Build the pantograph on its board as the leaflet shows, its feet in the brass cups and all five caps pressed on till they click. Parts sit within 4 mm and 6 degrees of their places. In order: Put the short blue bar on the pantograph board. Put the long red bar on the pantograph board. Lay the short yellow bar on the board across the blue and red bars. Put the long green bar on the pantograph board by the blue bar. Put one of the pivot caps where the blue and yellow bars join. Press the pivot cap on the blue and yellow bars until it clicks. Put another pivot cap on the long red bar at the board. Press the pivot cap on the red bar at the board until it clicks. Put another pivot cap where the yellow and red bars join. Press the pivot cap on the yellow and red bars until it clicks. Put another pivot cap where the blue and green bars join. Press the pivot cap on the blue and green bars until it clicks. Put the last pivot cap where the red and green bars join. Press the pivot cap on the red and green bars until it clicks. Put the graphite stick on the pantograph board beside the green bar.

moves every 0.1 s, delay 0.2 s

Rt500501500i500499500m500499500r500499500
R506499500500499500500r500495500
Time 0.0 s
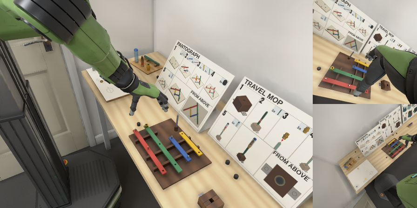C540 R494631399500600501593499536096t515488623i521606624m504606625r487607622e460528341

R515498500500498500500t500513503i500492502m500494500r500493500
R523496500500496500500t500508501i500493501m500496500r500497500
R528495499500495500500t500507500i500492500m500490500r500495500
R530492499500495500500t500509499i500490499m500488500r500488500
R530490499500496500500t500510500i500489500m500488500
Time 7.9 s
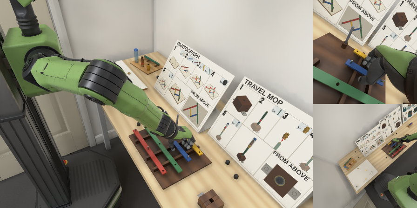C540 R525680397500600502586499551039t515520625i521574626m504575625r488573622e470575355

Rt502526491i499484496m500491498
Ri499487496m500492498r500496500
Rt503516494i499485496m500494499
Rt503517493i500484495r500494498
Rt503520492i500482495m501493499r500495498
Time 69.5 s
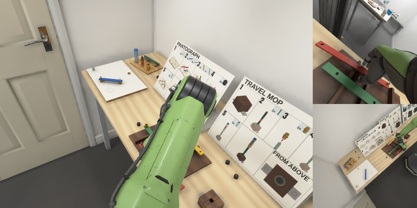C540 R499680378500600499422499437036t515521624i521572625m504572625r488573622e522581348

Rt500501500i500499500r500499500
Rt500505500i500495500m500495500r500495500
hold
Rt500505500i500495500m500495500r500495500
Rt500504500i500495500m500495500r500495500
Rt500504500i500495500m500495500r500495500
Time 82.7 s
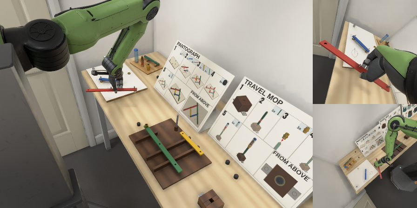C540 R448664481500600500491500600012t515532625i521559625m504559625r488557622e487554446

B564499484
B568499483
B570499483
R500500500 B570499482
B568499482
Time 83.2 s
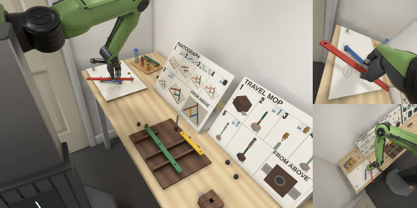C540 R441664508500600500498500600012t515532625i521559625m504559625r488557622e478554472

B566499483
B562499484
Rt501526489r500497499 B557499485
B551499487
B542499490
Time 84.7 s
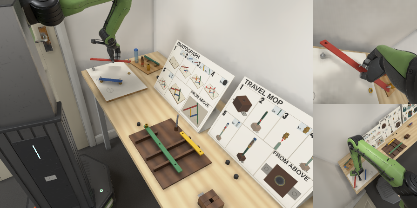C540 R434664553500600500507500600012t515532624i521560626m504559625r488558622e468554511

R498496496502499502500
R499497496
R499499497
hold
hold
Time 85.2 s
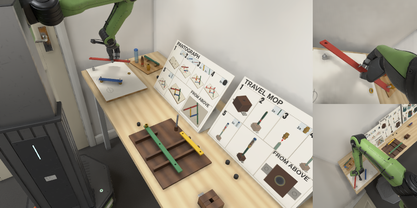C540 R434663552498600502507498600012t515532624i521560626m504559625r488558622e472556506

hold
hold
R500505500e501506498
R500513500e501515498
R500521500e500520500
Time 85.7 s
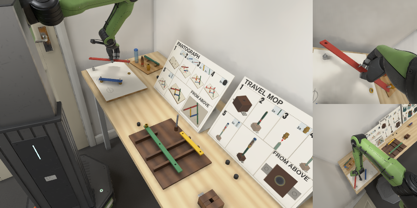C540 R434663552498600502507498600012t515532624i521560626m504559625r488558622e472557505

R500523500e499521501
R499521500e500522500
R499515500e501516499
hold
hold
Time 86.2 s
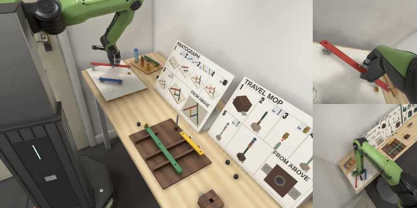C540 R434674552498600502507498600012t515532624i521560626m504559625r488558622e472568505

hold
R500502500e501503499
R500507500e500508499
R500511500e500512500
R500510500e500510500
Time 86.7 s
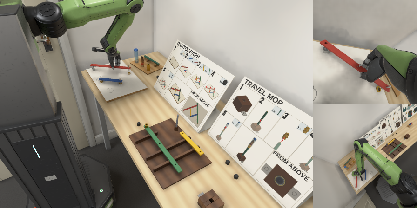C540 R434675552498600502507498600012t515532624i521560626m504559625r488558622e472569505

hold
hold
hold
hold
hold
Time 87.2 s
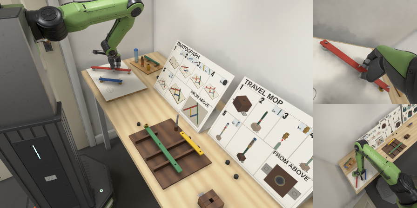C540 R434678552498600502507498600012t515532624i521560626m504559625r488558622e472572505

hold
R499503500e500504500
R499506500e500507500
R500505500
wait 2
Rt501523492i499485494m501495498
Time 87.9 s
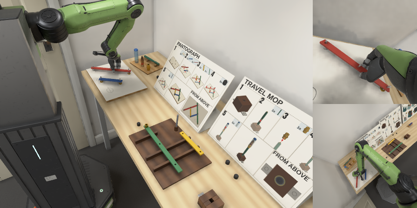C540 R434680552498600502507498600012t515532624i521560626m504559625r488558622e472573505

Rt500510497i499493498m500498499r500499499
Rt500499500i500501500m500501500r500501500
Rt500499500i500502500m500502500r500502500
Rt500498500i500503500m500503500r500503500
Rt500497500i500504500m500504500r500504500
Rt500491500i500509500m500509500r500512500
Ri500509500m500510500r500510500
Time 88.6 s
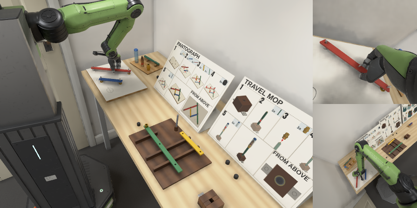C540 R434680552498600502507498600018t515529624i521563626m504562625r488560621e472574505

Rt500495500r500508500
hold
Rr500502500
hold
hold
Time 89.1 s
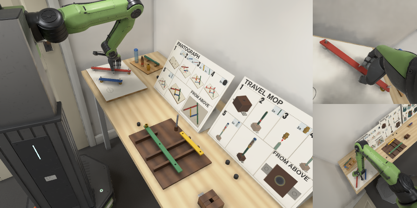C540 R434680552498600502507498600036t515521624i521572626m504572625r487573622e472574505

hold
R499497500
R499491500e501492499
R500483500e502485498
R500475500e503481495
R500471500e504480493
R500471499e504480495
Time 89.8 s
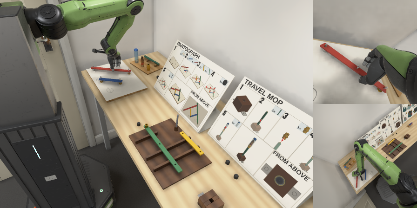C540 R433674552498600503507498600036t515521624i521572626m504572625r487573622e472568505

R501474500e501479498
R501476500e500478500
R501476500e500478500
R501478500e499477502
R501484500e496479506
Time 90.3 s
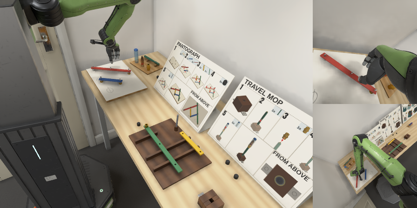C540 R433661552498600503507497600036t515521624i521572626m504572625r487573622e473556504

hold
hold
hold
hold
hold
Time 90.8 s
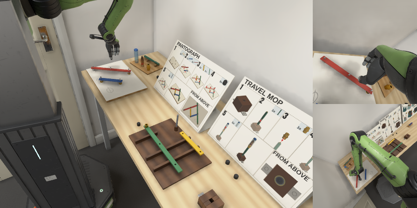C540 R434657552498600502507498600036t515521624i521572626m504572625r487573622e472550505

B500500499
B500500495
B500500487
B500500478
R501500499 B500500469
B500500461
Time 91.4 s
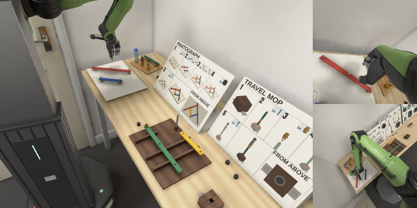C540 R437657550498600502509498600036t515521624i521572626m504572625r487573622e474550502

B500500453
B500500446
B500500440
R500499499 B500500434
B500500429
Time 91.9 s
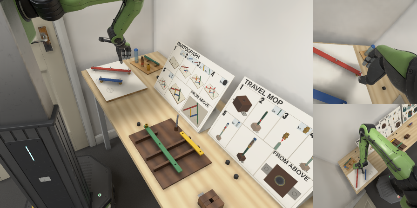C540 R456657537498600502526498597036t515521624i521572626m504572625r487573622e486550481

B500500425
R500500499 B500500421
R500500499500501500500 B500500419
B500500417
R500499500500500500500 B500500416
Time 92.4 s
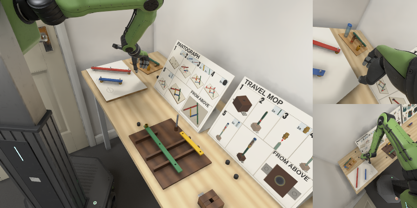C540 R482657508499600503551498586036t515521624i521572626m504572625r487573622e496551444

B500500417
B500500419
B500500421
B500500423
B500500427
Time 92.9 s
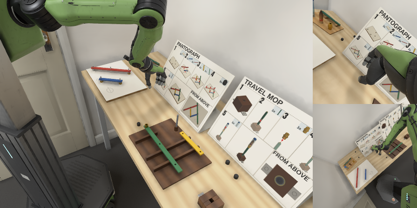C540 R501657468500600503575498566036t515521624i521572626m504572625r487573622e494551404

B500500432
B500500438
B500500445
B500500452
R500499501 B500500459
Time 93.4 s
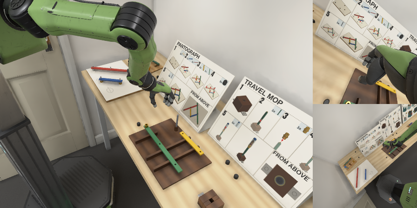C540 R506657433501600503589498545036t515521624i521572626m504572625r487573622e484551373

B500500467
R500500501 B500500475
R499500501 B500500484
R500499502 B500500493
hold
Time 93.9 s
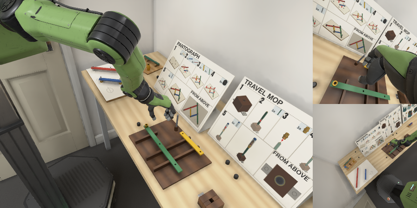C540 R506657415501600503594498533036t515521624i521572626m504572625r487573622e477550360

R500500501
hold
hold
R506501498500499500500
R514502496500497500500
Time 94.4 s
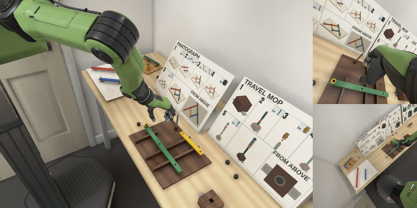C540 R506657414501600503595498532036t515521624i521572626m504572625r487573622e478550361

R518503494500496500500
R520502494499496500500
R523501493499496500500
R526499492500495500500
R526497492500495500500
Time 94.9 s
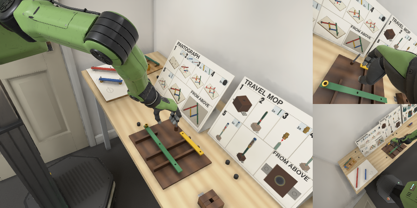C540 R514658412501600502593499538036t515521624i521572626m504572625r487573622e478549361

R524496493500495500500
R523494494499495500500
R523493494499495500500
R521492494500496500500
R520492494500497500500
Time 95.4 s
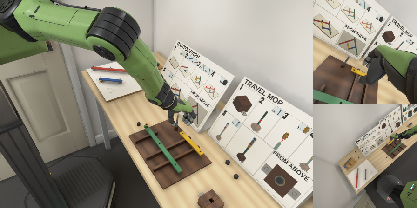C540 R527656408500600502589499546036t515521624i521572626m504572625r488573622e479548363

R518492494500497500500
R515493495499497500500
R509495497
hold
hold
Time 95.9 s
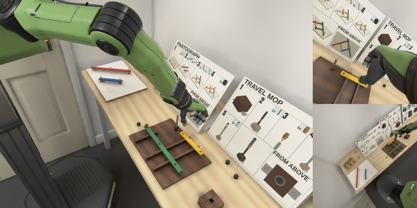C540 R537652405500600501586500552036t515521624i521572626m504572625r487573622e480546365

hold
R499502500
R499507500500500500500e499508499
R500514500e499515499
R501521500e501519501
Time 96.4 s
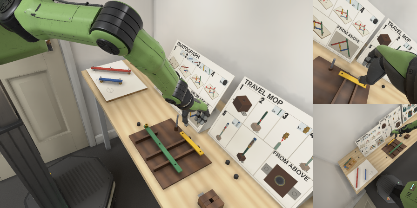C540 R537653405500600501586500552036t515521624i521572626m504572625r487573622e480547365

R501527500e502521504
R500529501e503522504
R501526501e501522503
R501525501e500522501
R501524501e500522500
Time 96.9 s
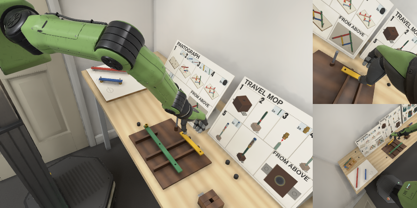C540 R537666405499600500586501551036t515521624i521572626m504572625r488573622e480559366

R501524501e500522500
R501525501e500522500
R501523501e499523499
R501518501e497522495
R501509501
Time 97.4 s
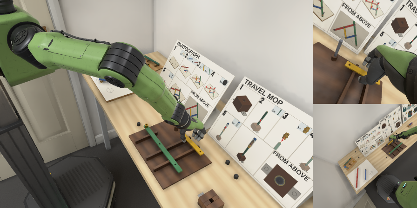C540 R537678405499600500586501551036t515521624i521572626m504572625r487573622e480572366

R500502500
hold
hold
hold
Rt500502500i500497500m500499500r500498500
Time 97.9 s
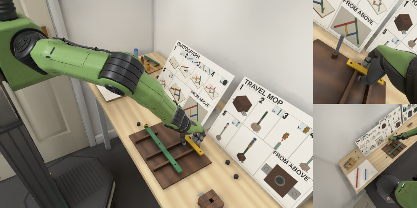C540 R537680405500600501586500552036t515521624i521572626m504572625r488573622e480574365

Rt500505500i500494500m500495500r500495500
Rt500505500i500494500r500495500
Rt500505500i500494500m500495500r500495500
Rt500504500i500494500m500495500r500495500
Rt500504500i500494500m500495500r500495500
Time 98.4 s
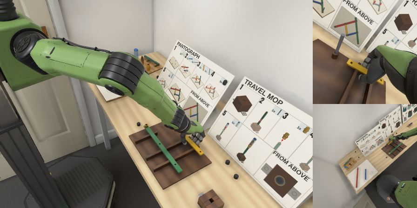C540 R537680405500600501586500552025t515526624i521566626m504567625r488567622e480574365

Rt500504500i500493500m500495500r500495500
Rt500504500i500493500m500495500r500495500
Rt499500500i500498499m500495500r500495500
Rm500495500r500497500
Rt500506499i500495499m500500499r500499500
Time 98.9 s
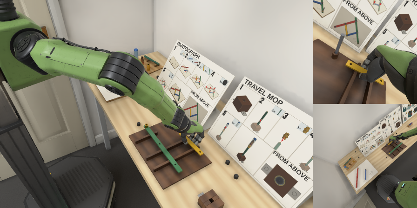C540 R537680405500600501586500552016t515529625i521559626m504560625r487560622e480574365

Rt501517496i500490498m500499499r500498499
Rt502526491i499485495m501496497r500497499
Rt503528489i499483493m501494497r501496498
R500497500i499482493
R500490500e499491499
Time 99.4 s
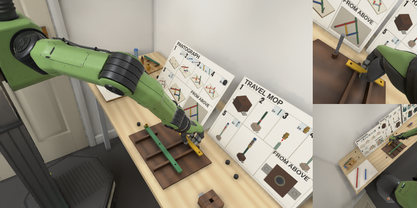C540 R537680405500600501586500552013t516531625i521558626m504559625r487559622e480574365

R500481500t502526490r500497499e499483498
R499475500e498479497
R499473500e498478497
R499475500e499478499
R499480500e501479502
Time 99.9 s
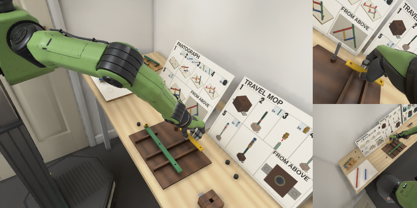C540 R537671405500600502585499552013t516531625i523558626m505559624r488559621e479566364

R499489500
hold
hold
hold
hold
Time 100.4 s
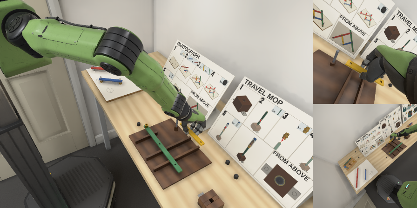C540 R537665405500600501586500552013t516531625i523558626m505559624r488559621e479560365

Ri496481492m500495498
R500496500e500497499
R500489500e500490499
R500481500e499482499
R499475500e499479498
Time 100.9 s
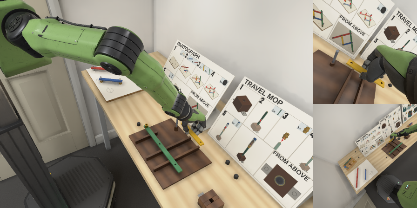C540 R537664405500600501586500552012t516531624i519558626m504558624r488557621e480558365

R499474500e498478497
R499477500e500478500
R499484500e501482501
R500493500
hold
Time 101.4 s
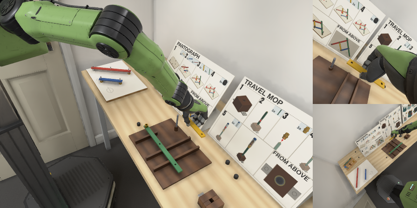C540 R537652405500600501586499552012t516531624i518558626m504558624r488557621e479546365

hold
hold
hold
R495500503500497500500
R490501505500494500500
R486502505500491500500
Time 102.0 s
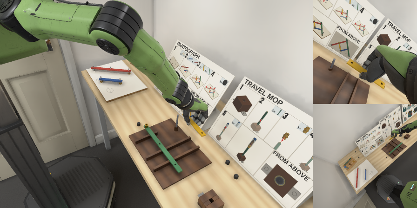C540 R537652405500600501585500552012t516531624i518558626m504558624r488557621e479546364

R485503506500490500500t501526490m500496499
R482503507500489500500
R480505508500488500500
R481505507500489500500
R483504506500490500500
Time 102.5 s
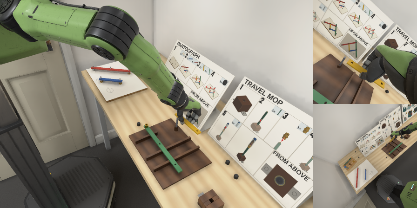C540 R528653408500600501575500566012t516531624i518558626m504558625r488557621e477549360

R481504506500488500500
R479505507500486500500
R480504507501486500500
R481503508501487500500
R479503510500487501500
